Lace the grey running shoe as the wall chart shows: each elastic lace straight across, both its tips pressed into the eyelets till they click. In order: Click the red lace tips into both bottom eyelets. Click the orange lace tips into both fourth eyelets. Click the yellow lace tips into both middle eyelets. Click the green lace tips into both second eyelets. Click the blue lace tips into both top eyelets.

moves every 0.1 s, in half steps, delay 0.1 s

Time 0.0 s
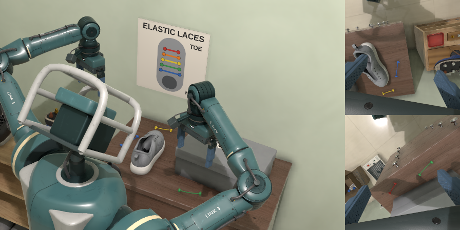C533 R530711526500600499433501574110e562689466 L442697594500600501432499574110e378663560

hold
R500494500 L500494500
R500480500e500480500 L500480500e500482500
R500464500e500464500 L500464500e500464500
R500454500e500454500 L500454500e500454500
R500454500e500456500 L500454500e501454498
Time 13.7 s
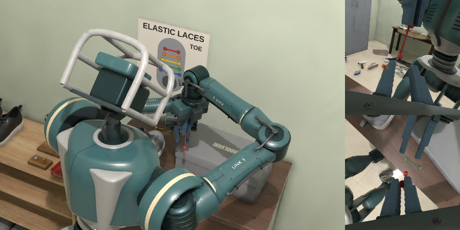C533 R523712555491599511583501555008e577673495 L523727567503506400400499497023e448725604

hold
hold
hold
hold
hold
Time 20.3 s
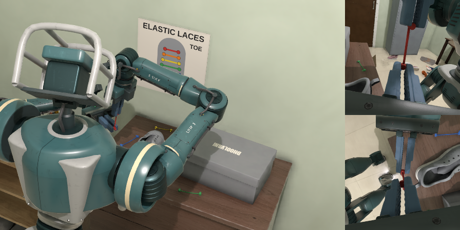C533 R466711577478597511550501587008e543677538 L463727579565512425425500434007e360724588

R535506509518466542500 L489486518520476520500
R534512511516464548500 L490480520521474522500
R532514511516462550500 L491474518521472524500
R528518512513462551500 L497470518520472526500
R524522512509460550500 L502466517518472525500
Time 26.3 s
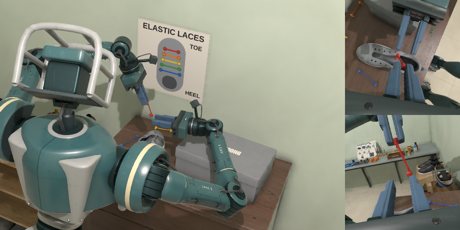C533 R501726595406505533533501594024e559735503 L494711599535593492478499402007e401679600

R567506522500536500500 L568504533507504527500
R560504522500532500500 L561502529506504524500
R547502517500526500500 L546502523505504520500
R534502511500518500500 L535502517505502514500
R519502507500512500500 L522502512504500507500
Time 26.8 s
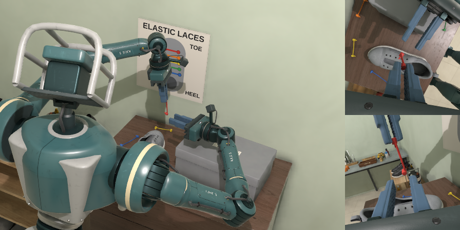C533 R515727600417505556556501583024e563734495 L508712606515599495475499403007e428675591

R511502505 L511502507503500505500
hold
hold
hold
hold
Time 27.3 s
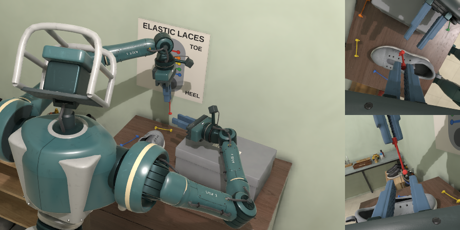C533 R517728600419505558558501581024e563734494 L509712607513599496475499403007e431674589

hold
hold
hold
hold
hold
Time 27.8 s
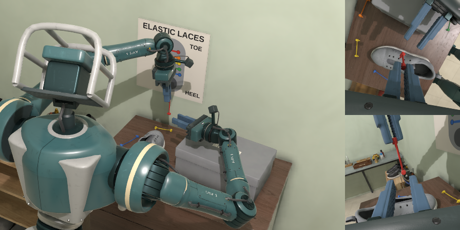C533 R516728600419505558558501581024e563734494 L509712607513599496475499403007e431674589

hold
hold
hold
hold
hold
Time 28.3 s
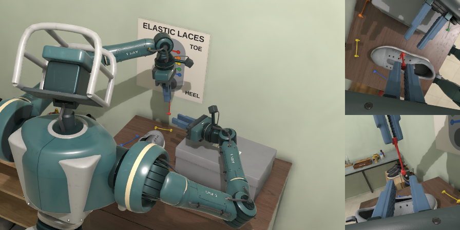C533 R516728600419505558558501581024e563734494 L509712607513599496475499403007e431674589

hold
hold
hold
hold
R500500500500500500496
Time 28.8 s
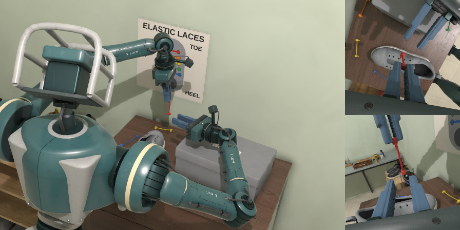C533 R516728600419505558558501581024e563734494 L509712607513599496475499403007e431674589

R498500501
R495500503
R489500510500498500500
R483502516
R480504520500496500500
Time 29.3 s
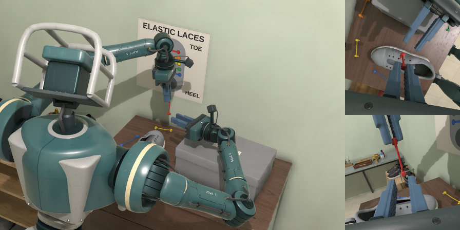C533 R514728602418505557558501582020e562734496 L509712607513599496475499403007e431674589

R479504517501496498503
R482502514
R487500509500500500497
R495500505
R497500503
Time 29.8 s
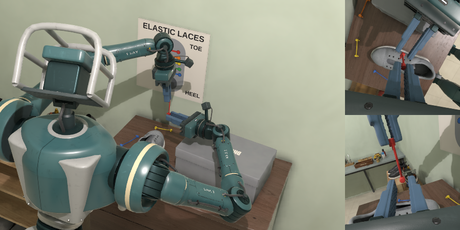C533 R510728605417505556556501583020e560735500 L509712607513599496475499403007e431674589

hold
hold
R500500500500500500497
hold
R500500500500500500497
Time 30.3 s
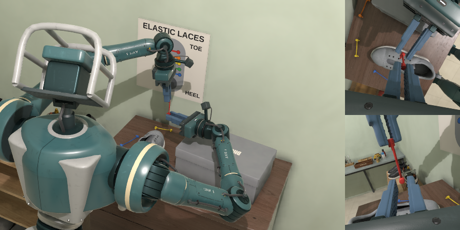C533 R510728606417505556556501583017e560735501 L509712607513599496475499403007e431674589

hold
R501500498500500500497
hold
R500500500500500500497
hold
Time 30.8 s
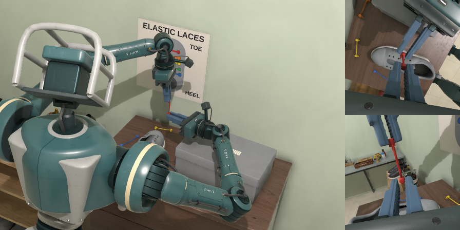C533 R510728605417505556556501583008e560735500 L509712607513599496475499403007e431674589

hold
hold
R500500500500500500497
hold
hold
R500502500498500499500 L499502502498498499500
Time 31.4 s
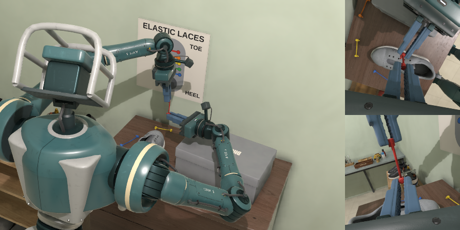C533 R510728606417505556556501583007e560735501 L509712607513599496475499403007e431674589

R499506502493500496500 L497508503496496499500
R496512507484500490500 L490520508492492500500
R495518511474498483500 L484534514488488499500
R492528514461498475500 L476548521484482498500
R492534516452498471500 L471558523480476499500
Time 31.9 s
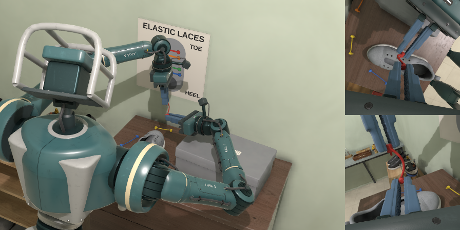C533 R509732607418525552556510582007e563727505 L506719609514598489484491402007e427679592

R491538518447498467500 L468564527476474498500
R491538518445498467500 L468566527476474498500
R491538518445498467500 L466566528476474496500
R491538518445498465500 L466566528476472496500
R491538518447496465500 L466564528476474496500
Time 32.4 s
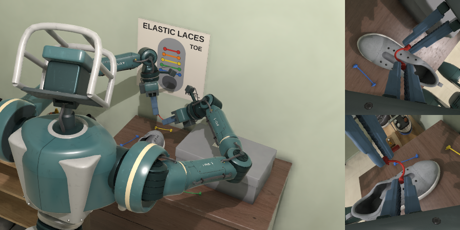C533 R507742612432568527560532573007e557710524 L497736617522593472507470405007e418692598

R491536518449496468500 L469562525478476496500
R494532515455498474500 L473552522481478495500
R493524511466500479500 L479540515485482496500
R497514505479500486500 L489524510490490497500
R499506504489500493500 L494512507496496499500
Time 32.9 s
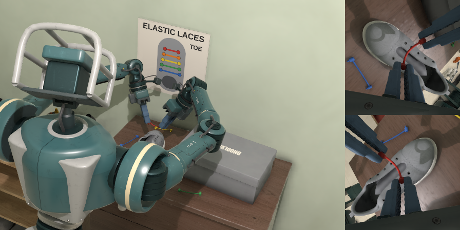C533 R505749616448586498567542561007e539702543 L491748622531587462522455414007e412701599

R501504502497500497500 L498506501
hold
L500500500
R500500500500500500500
hold
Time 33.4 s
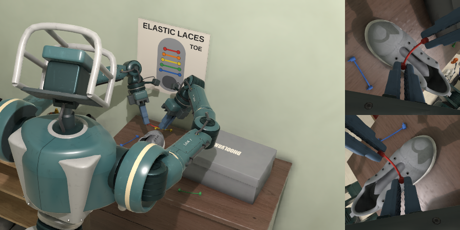C533 R505749616450586496568542560007e537702544 L491749622531587462522454414007e412701599

hold
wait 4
R500502500 L500502500
R500504500498502499500 L500506500499500502500
R500512500495506497500 L500514500499500504500
R500520500493508496500 L500520500498500506500
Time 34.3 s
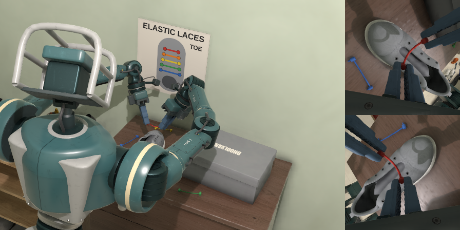C533 R505750616450586496568542559007e537702544 L491750622530587462522454414007e413702599

R498526499491510495500 L498526499498502506500
R496526499493508496500 L501528498498502506500
R496522499494506498500 L501522498
R496516499 L501516498499500502500
R496510499 L501508498
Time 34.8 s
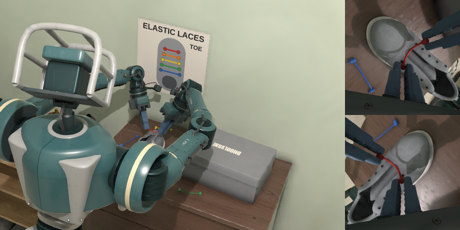C533 R504756616452587494574544552007e534704545 L491756622526588460524454414007e416704598

L501504498
hold
hold
hold
R501500498
R501502498
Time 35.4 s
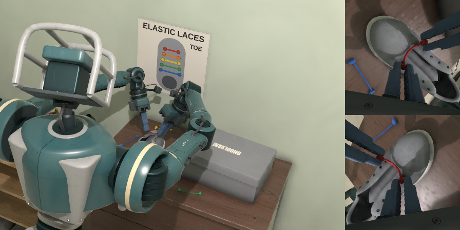C533 R504757616452587494573544552007e534705545 L491757622526588460524454414007e416704598

R498506499 L501502498
R496506499 L501506498
R496506499 L501508498
R496508499 L503508497
L503508497
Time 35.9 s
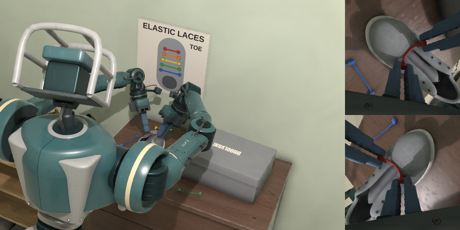C533 R503758616452587494574544552007e535705545 L491758621526588460524454414007e416705598

R498506499 L503510497
L503512495
L503512495
L502512494
L501510496
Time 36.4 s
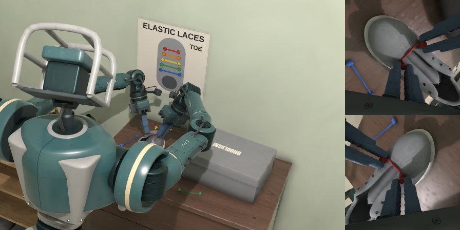C533 R503758616452587494574544552007e535705545 L491759620526588460524454414007e416705598

hold
hold
R499506498
hold
R497508497498500499500 L501506498
R495510497
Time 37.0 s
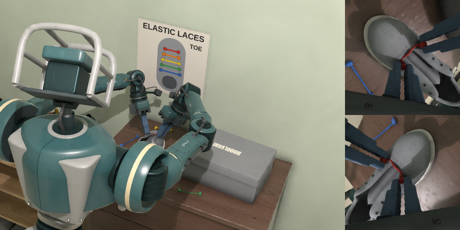C533 R503758616452588494574544552007e535705544 L491759620526588460524454414007e416706598

R495514497 L501504498
R495514497
R495512497 L500502500
hold
hold
L502502501
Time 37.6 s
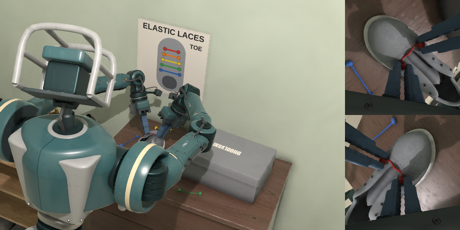C533 R503759615452588494574544551007e535706544 L491759620526588460524454414007e416706598

R497510497
R499508498
R499504498
R499502498 L499500502
R501500498
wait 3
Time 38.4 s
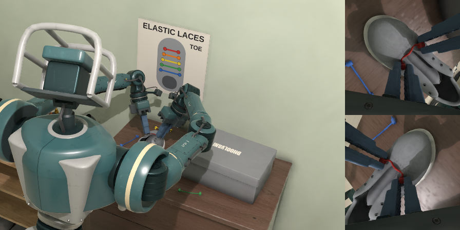C533 R503759615452588494574544551007e535706544 L491759620526588460524454414007e416706598

R500498500500500500505 L499500502500500500505
hold
hold
hold
R502500501 L500498500
R502498501 L500496500
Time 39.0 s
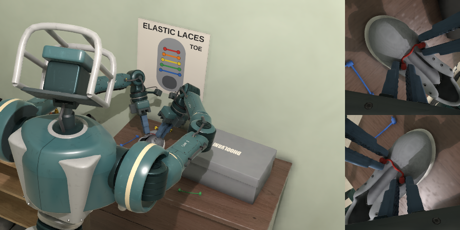C533 R503759615452588494574544551012e535706544 L491759621526588460524454414012e416705598

R504490501 L499490504
R508478502 L497480505
R510470503 L496470507
R508464502 L496464507
R506468502 L496468507
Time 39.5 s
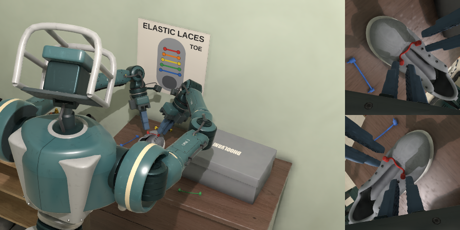C533 R505753616452588494574544551012e535703545 L490753622526588460523454414012e416703598

R504480501 L497478503
R502490501 L499490502
L500496500
hold
L500500500
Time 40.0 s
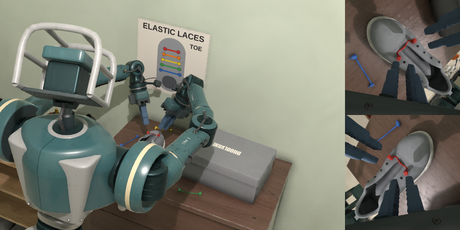C533 R505750616452588494574544551012e535701545 L490750623526588460524454414012e416701598

hold
R501500496500500500511 L498500499502500501511
R500496492502498499500 L495496497502502499500
R503486480507496498500 L484486490507506496500
R506474462511494497500 L468472479512510493500
R511462443518492494500 L452460469518514488500
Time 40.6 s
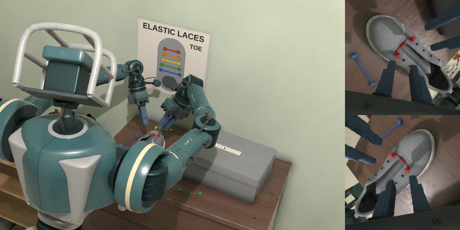C533 R506748613453588496573541554023e543701540 L488748621526589463520457412023e408700600

R513452427522488494500 L442450460523518485500
R514444417526486495500 L433444455525520484500
R514436409529484493500 L426438451525524482500
R516434401529482491500 L422434450528526481500e384470484
R516434401529482493500 L423432448528526479500
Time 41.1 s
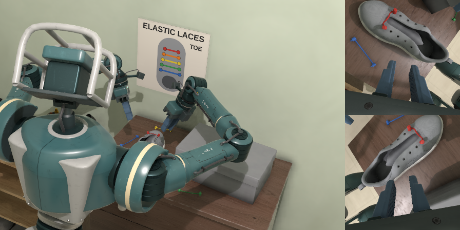C533 R509735592459590512568522570023e565696516 L471734610534591477499476403023e377694600

R516440409529484493500e548476397 L426438451526524480500
R514448425524488494500 L438450461521520485500
R509460444518490496500 L454462471516514488500
R505476466509492498500 L474476483508510492500
R504488485504496499500 L487488493503506497500
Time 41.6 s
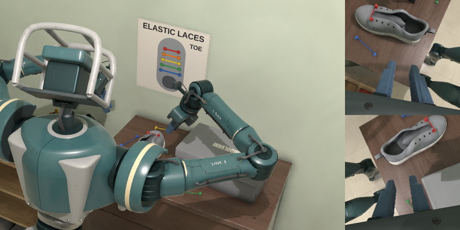C533 R512721572461588527560502580023e573692496 L455721599545589490480499402023e358691593

hold
L498500499
L500500500500500500500
hold
L500500500 B500499498
B502494489
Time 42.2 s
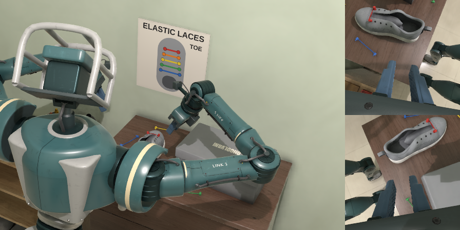C533 R513721571461588527559501580023e573692495 L454720599546588489478500402023e357691593

B505487474
B508479457
B511473444
B512469436
B512467432
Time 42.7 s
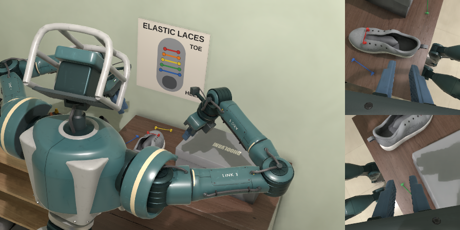C533 R533721560466588532570501571023e584692473 L479720595544588483465499406023e387691604

B511467433
B511470438
R498500499 B509475448
B507482462
B504490478
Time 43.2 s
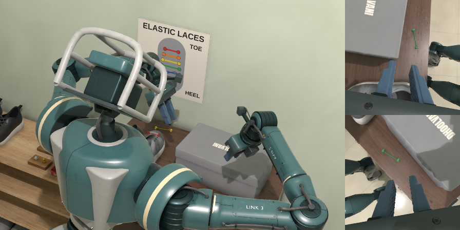C533 R563721535473588539584501554023e593692441 L518720581539588474445499416023e427691610

hold
hold
hold
hold
hold
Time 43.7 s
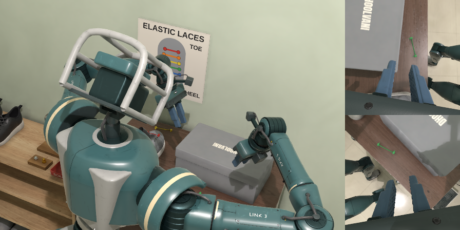C533 R565721532474588540585501552023e593692440 L521720580538588473444499417023e429691611

hold
hold
R500500500502498501500 L501500504502504501500
R501502498503496503500 L504500509503508503500
R499502496511488507500 L506504524506520508500
R498504493515482512500 L510508540511534511500
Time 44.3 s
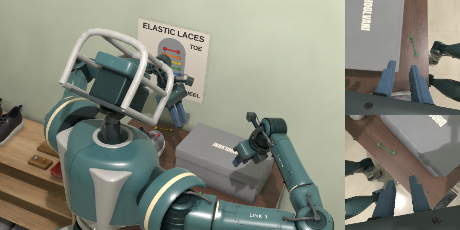C533 R566721532472587541584501554023e593693438 L522720581536589473440500420023e432691611

R498506491522474518500 L516516558517548515500
R499508489525468523500 L518522573522558518500
R497508487528464526500 L518532579526564517500
R495508486527462530500 L519540584531568515500
R495508488525462531500 L519548584534568511500
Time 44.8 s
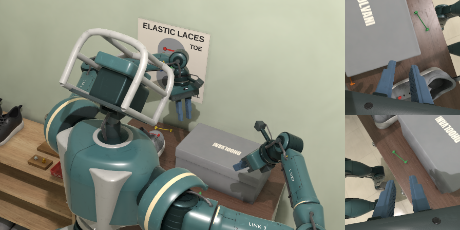C533 R565723529445569547566502575023e591701430 L526726598510597479409500458023e448690610

R497510489522462533500 L521554586535568507500
R497510489522462535500 L521560586534568503500
R495508488519462536500 L521564584533568499500
R495508488515462535500 L521570584535568495500
R495510488513462537500 L519576584534568490500
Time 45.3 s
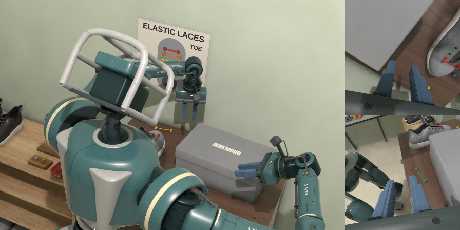C533 R564725526414538533536501593023e591712437 L531741620501600506402500519023e456694609

R495510488509464536500 L518580581531564485500
R495508488508466533500 L517578577529560485500e476532504
R496506491505472528500 L514566564523550485500e481528503
R498506493503480521500 L512552547518538488500e483522502
R499504496501488513500 L507536529511524490500
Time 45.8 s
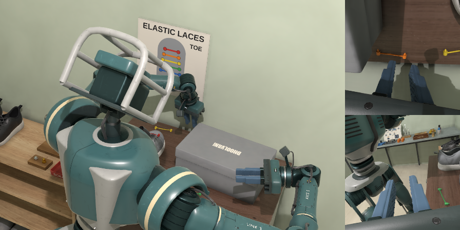C533 R564727523401509507507500600023e590720450 L535760639520595524424499565023e451701610

R499500498500492506500 L505518514506514493500
R498500499 L502506507
L501502502
hold
hold
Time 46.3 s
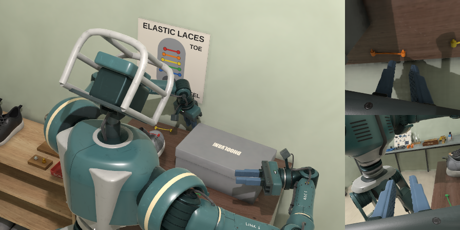C533 R563727523400505502502500600023e589721452 L536764642525593526430499572023e450703610

L500502500500500500497
L501506502
L505516505
L508526508500498500500
L510534511
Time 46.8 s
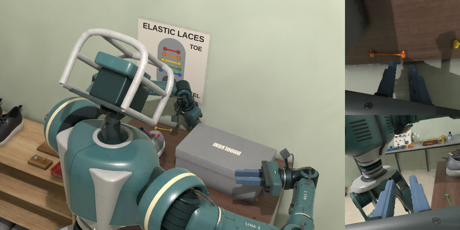C533 R563727523400505502502500600023e589721452 L537767643525593526430499572020e452704609

L511536511
L508532508
L507526506
L503520503
L502512501
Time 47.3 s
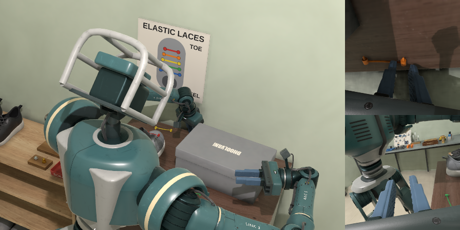C533 R563727523400505502502500600023e590721452 L539774645525593526430499571020e456708608

L500506500
L500504500
hold
hold
L500500500500498500497
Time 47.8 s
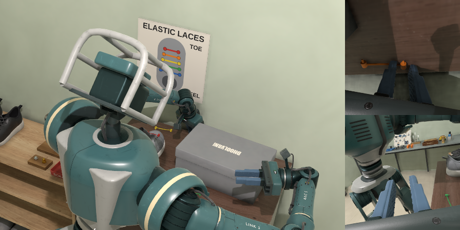C533 R563727523400505502502500600023e590721452 L539775645525593526430499571020e456708608

hold
L500500500500500500497
hold
L500500500500500500497
hold
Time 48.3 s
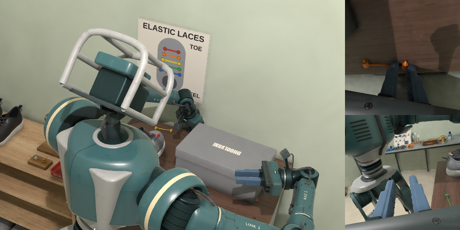C533 R563727523400505502502500600023e589721452 L539775645525593526429499571011e456708608

L500500500500500500497
hold
L500500500500500500497
hold
hold
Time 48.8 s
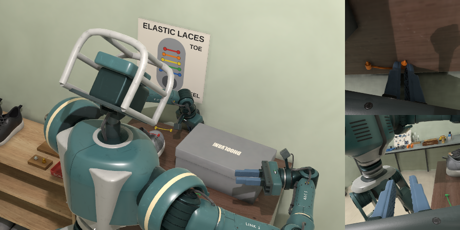C533 R563727523400505502502500600023e589721452 L539775645525593526429499571007e456708608

hold
hold
hold
hold
L500498500
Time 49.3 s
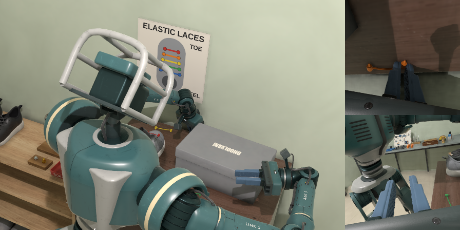C533 R563727523400505502502500600023e589721452 L539775645525593526429499571007e456708608

L502496501
L502488501
L500480500
L499468502
L499460502
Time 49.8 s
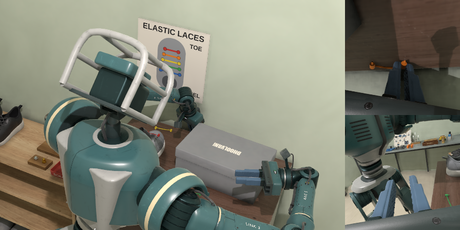C533 R563727523400505502502500600023e589721452 L539771645525593526429499571007e455706608

L502452499
L501448498
L500444500
L499442502
L500436500
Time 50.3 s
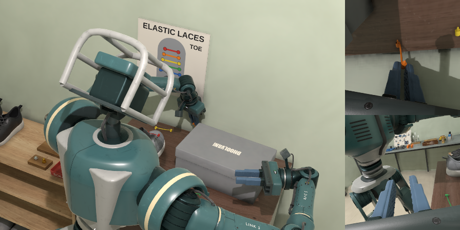C533 R563727523400505502502500600023e589721452 L539757645525593526429499571007e454700609

L500430500
L501422498
L501414496500496500500
L503414488498488499500
L506420477498478501500
